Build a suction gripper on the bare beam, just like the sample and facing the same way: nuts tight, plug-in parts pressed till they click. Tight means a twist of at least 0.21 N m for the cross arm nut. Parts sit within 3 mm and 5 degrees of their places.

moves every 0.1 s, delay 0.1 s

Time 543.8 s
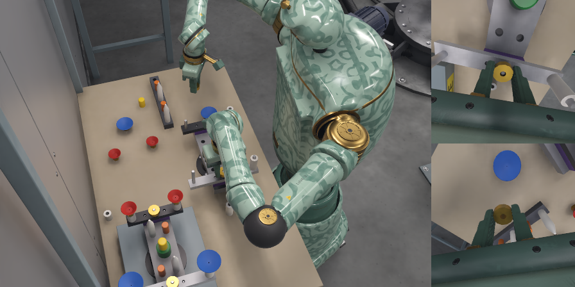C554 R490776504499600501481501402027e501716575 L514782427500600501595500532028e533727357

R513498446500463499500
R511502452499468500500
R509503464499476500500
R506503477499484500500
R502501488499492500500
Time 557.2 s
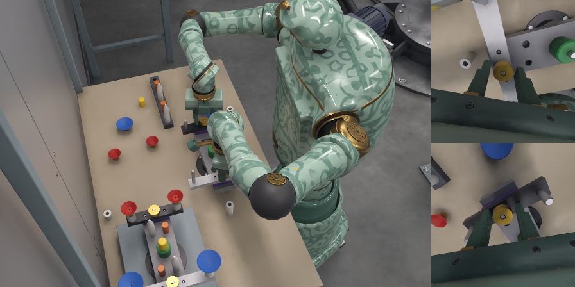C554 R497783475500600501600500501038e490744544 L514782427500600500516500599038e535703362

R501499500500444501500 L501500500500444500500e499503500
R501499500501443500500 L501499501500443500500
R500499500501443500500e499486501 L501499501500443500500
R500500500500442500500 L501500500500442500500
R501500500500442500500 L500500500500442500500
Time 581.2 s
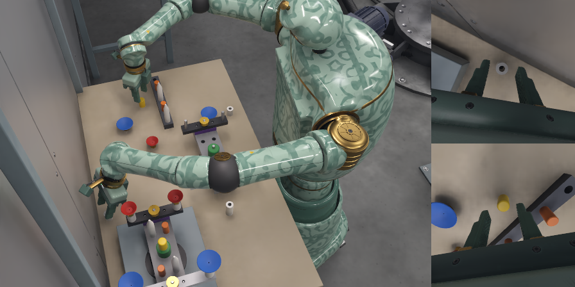C554 R442793514499600501535500594042e494733564 L429794404471594483448499585042e512726391

hold
R501504500 L501504500
R500514501 L501514501
R500521501500500499500 L500521501
R500522501 L500522500
R500518501 L501518500
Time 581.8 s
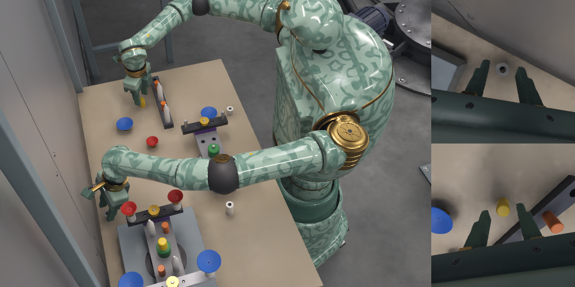C554 R442799514500600501535499594042e494736564 L429800404471594483448499585042e511729391

R501510500 L501509501
L501502500
L500500500
hold
hold
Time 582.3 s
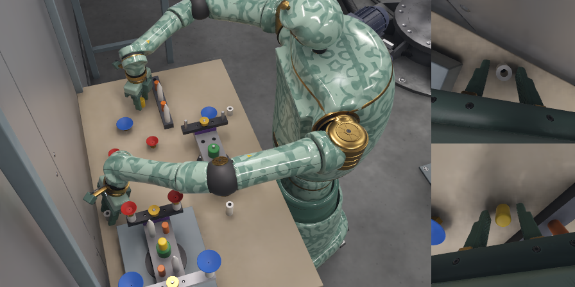C554 R442804515500600501535499594042e494739563 L429805404471594483448499585042e511732392

R501500500500500501460 L501499500500500500460
R501499500500500501460 L501499500500500500460
R500499500500500500473 L501499500499500500473
hold
L500499500500500500500
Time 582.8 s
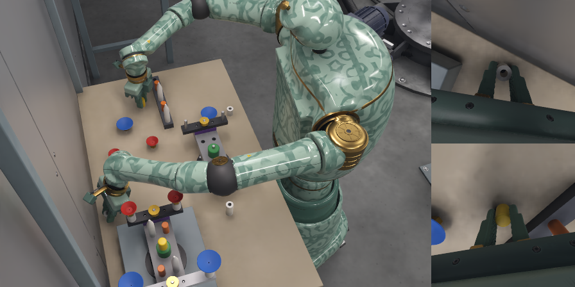C554 R442804515499600501535499594021e494739563 L429805404471594483448500585021e511732393

hold
hold
hold
hold
R501487500
R501472500
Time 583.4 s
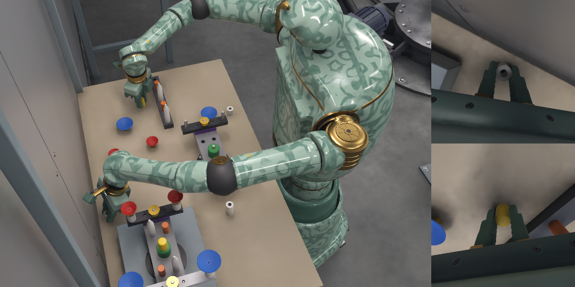C554 R442804515500600501535499594021e494739563 L429805404471594483448500585021e511732393

R501456500
R503448498
R514451486
R527461473
R536473464
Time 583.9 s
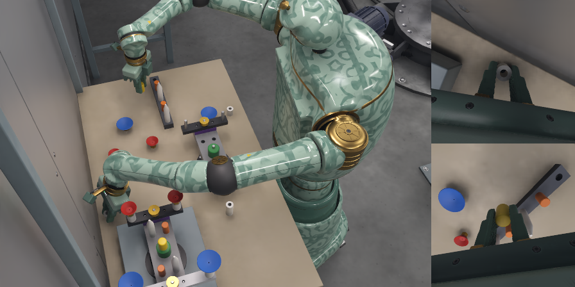C554 R446780510499600500535500594021e494727564 L429805404471594483448500585021e511732393

R540482460500500500500
R542486458
R543486458
R543486458
R542487458
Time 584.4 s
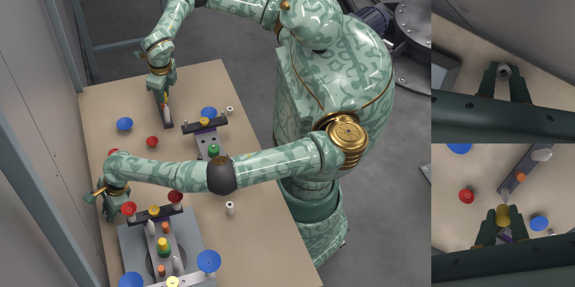C554 R468771489499600501535499594021e492722557 L429805404471594483448500585021e511732393

R542488457
R542491457
R542501458
R541510459e496515460
R539515461e498518460
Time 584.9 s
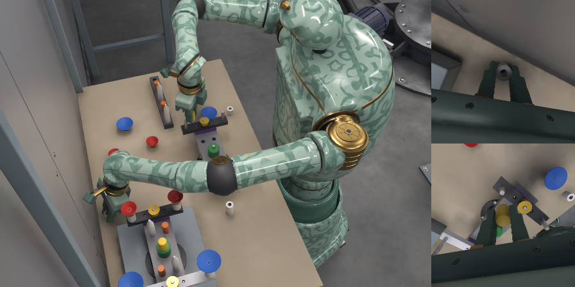C554 R490768466499600502535499594021e489721539 L429805404471594483448500585021e511732393

R535516465
R527513474499500500500 L501499500
R518509483
R509505492
hold
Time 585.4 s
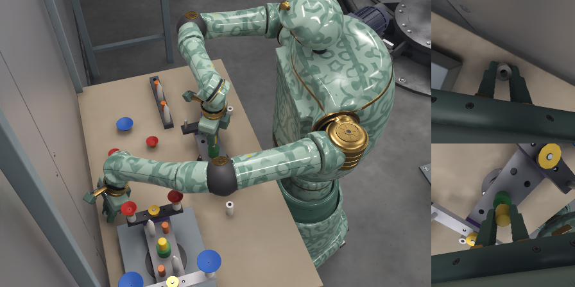C554 R504776451499600501535499594021e489727521 L429805404471594483448500585021e511732392

R500499500
hold
R501500500
R500503500
R500507500
R500507501
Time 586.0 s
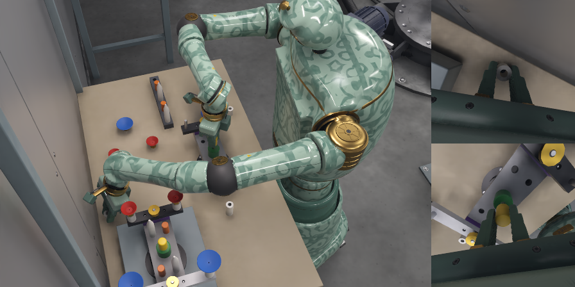C554 R504777451499600501535499594021e489728520 L429805404471594483448500585021e511732393

R501507501
R501506500
R501505500
R501503500
hold
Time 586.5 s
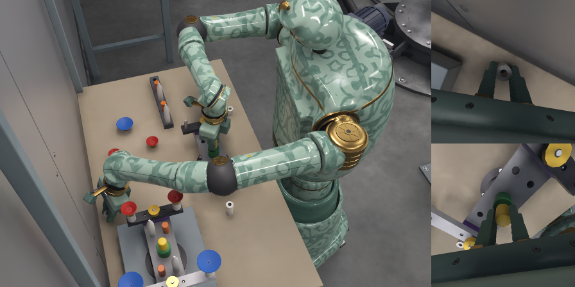C554 R504780451499600501535499594021e489731521 L429805404471594483448500585021e511732393

hold
hold
R500503500
R500507500
R501510501
R501511501
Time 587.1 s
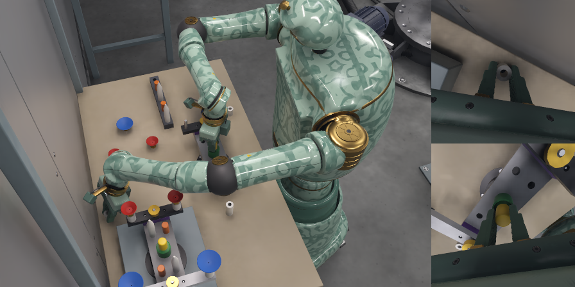C554 R504782451499600501535500594021e489732521 L429805404471594483448500585021e511732393

R500511501
R500510501
R500503501
R500497501
R500495501
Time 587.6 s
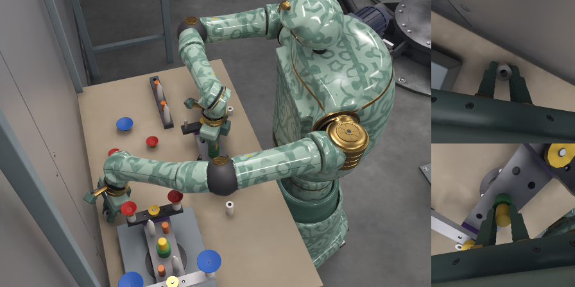C554 R504782451499600501535500594021e489732521 L429805404471594483448500585021e511732393

hold
hold
R501499501
hold
hold
hold
R501499500500500500500
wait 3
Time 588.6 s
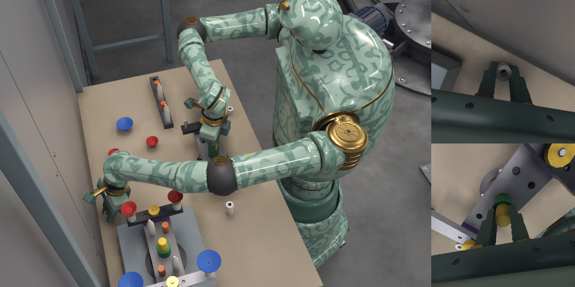C554 R504782451499600501535500594021e489732521 L429805404471594483448500585021e511732393

R501499501500500500513
hold
R500500500
hold
R501497500
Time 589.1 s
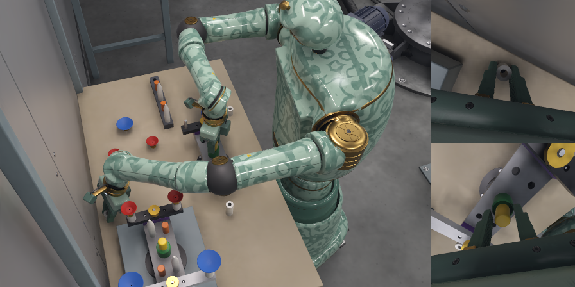C554 R504782451499600501535500594034e489732521 L429805404471594483448500585021e511732393

R501483501
R499468502 L501497501
R496457506 L504487504
R491456515501500500504 L509476509
R481470531 L518468521
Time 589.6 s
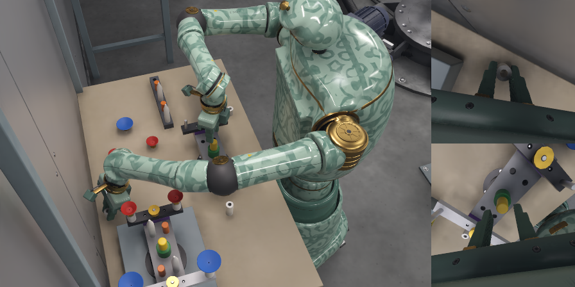C554 R503767453499600501535500594035e489724522 L430801405471594483448500585021e511731392

R473488544 L526467532
R469499550 L531469538
R468503551 L534471540
R469503550 L535472540
R469503550 L535473541
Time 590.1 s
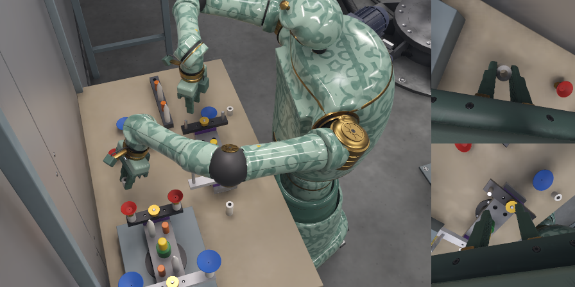C554 R488763477499600500535500594038e490718545 L445785423470594482448499585021e514714388

R468503550 L535473542
R468503550 L535474542
R468503550 L536477543
R469503550 L537480544
R469503551 L538486545501501499500
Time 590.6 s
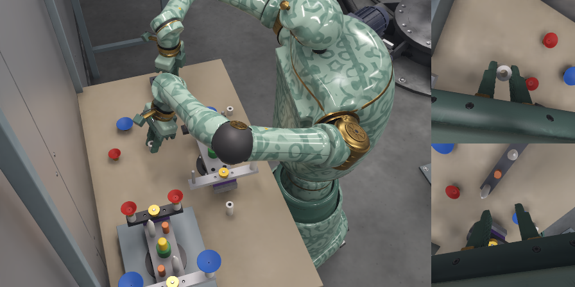C554 R471764504500600500535500594038e497718568 L463771445470594482448500585021e516701394

R469506550 L539493545
R471515545501501500500 L537499543500500499500
R476525537 L533502538
R486538522 L524503528
R495545508 L516502518
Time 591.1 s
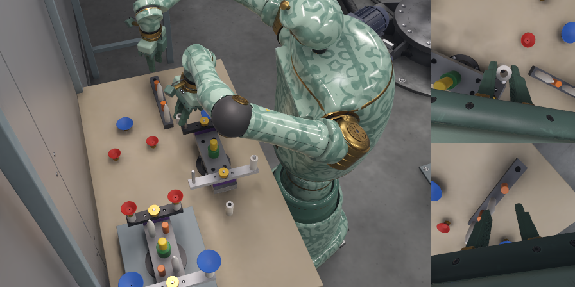C554 R456772527500600500536500593038e504721580 L482769467471594482449500586021e516696408

R500537501500500501500 L508501509
R501524499
R501511499
hold
R500500500
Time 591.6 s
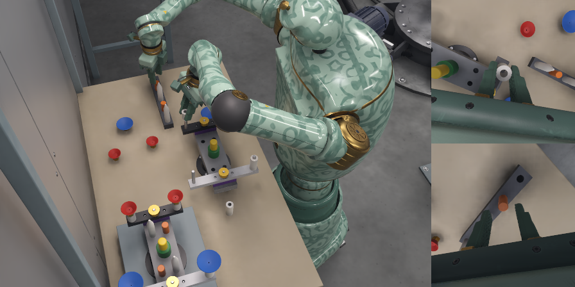C554 R456787528500600500536500593038e504729581 L485770470471594483449500586021e516696412

hold
R501502500 L500501500
R501511500 L500504499
R501521500 L501507499
R501523500 L501508500
R501519500 L500508500
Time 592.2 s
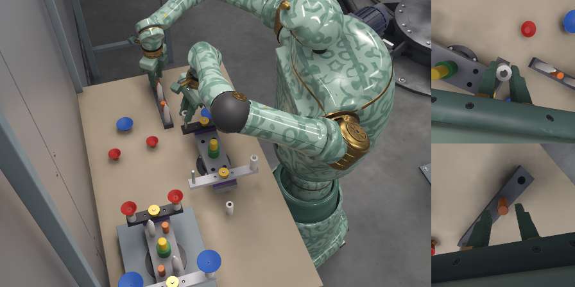C554 R456792528500600500536500593038e504732581 L485772470471594483448500586021e515697412

R500511500 L500507500
R500504499 L501507500
hold
hold
R501499501500500500462
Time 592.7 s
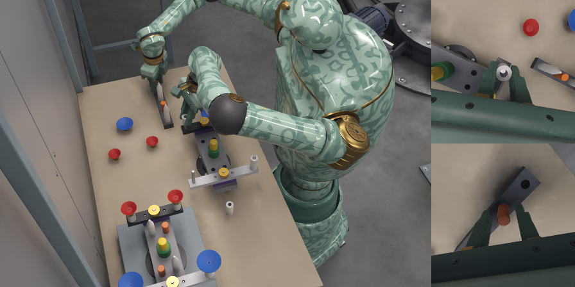C554 R455797528499600500536500593038e504734581 L485776470471594483448500586021e514700413

hold
hold
hold
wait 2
L500508500
L500515500
